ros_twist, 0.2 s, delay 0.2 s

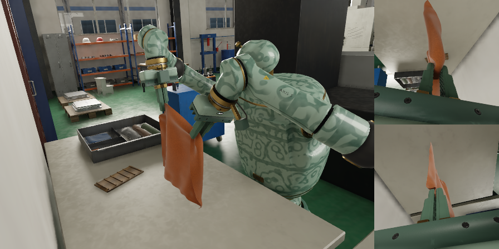R 537 -61 371, 0 15 -99, -100 4 0, 2. L 523 107 325, 20 -57 -80, 96 -4 27, 13. Base. Camera 868 639 570, -48 -82 -32, -85 53 -7

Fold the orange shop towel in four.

right_twist: {linear: {x: -0.013, y: -0.017, z: 0.039}, angular: {x: -0.54, y: 0.02, z: 0.04}}
right_gripper: {position: 0.000}
left_twist: {linear: {x: -0.004, y: -0.047, z: -0.040}, angular: {x: -0.33, y: 0.07, z: -0.01}}
left_gripper: {position: 0.004}
cmd_vel: {linear: {x: 0.000, y: 0.000}, angular: {z: 0.00}}
